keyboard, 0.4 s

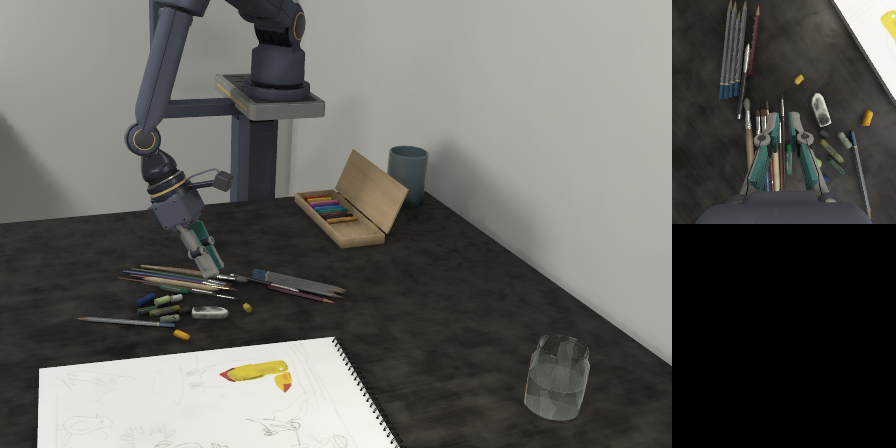R -162 585 1168, 48 87 -9, -19 0 -98, 13. Camera 643, 3 39 92, 100 -7 0

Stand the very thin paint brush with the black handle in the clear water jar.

> d19 f31 s3
